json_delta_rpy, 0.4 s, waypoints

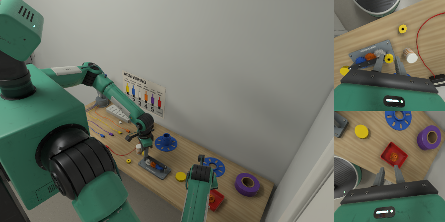R 506 -359 135, 41 8 -91, 71 -66 26, 29. L 512 26 74, -1 0 -100, 37 93 0, 33. Base. Camera -59 -610 970, 61 53 -59, 68 -73 5

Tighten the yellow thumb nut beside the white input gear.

{"right": {"position": {"x": -0.2, "y": -0.2, "z": 0.1}}, "left": {"position": {"x": -0.1, "y": -1.1, "z": 1.0}, "rotation": {"roll": 0.1, "pitch": 0.0, "yaw": 25.1}}, "base": {"forward": -0.1, "left": 0.0, "turn_left": 0.0}}
